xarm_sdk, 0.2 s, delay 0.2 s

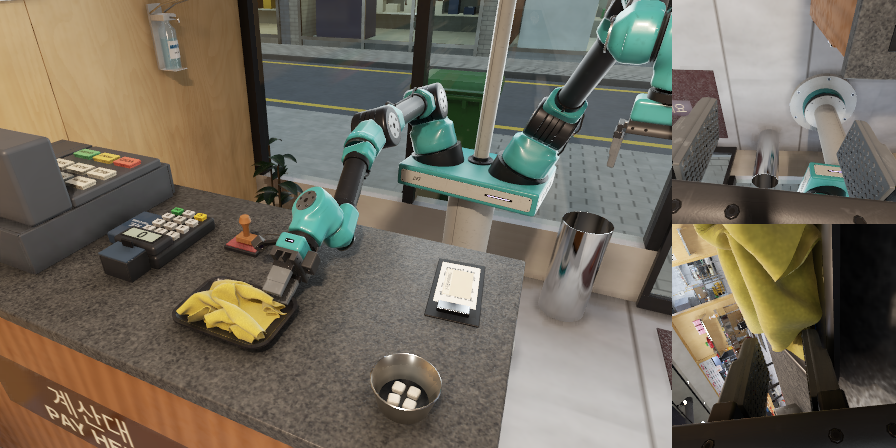R 1023 -57 904, 87 13 -47, -47 -8 -88, 29. L 657 447 1147, 0 0 -100, 0 -100 0, 94. Camera 1500 394 1423, -72 -48 -50, -55 83 -1
right.set_servo_cartesian([1022.8, -57.3, 904.4, -118.3, -0.4, -81.3])
right.set_gripper_position(265)
left.set_servo_cartesian([657.1, 447.5, 1147.0, 180.0, 0.0, 0.0])
left.set_gripper_position(850)

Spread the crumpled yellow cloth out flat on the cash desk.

right.set_servo_cartesian([1014.2, -62.2, 902.1, -123.3, -0.3, -81.3])
left.set_servo_cartesian([657.2, 447.4, 1147.0, 180.0, 0.0, 0.0])
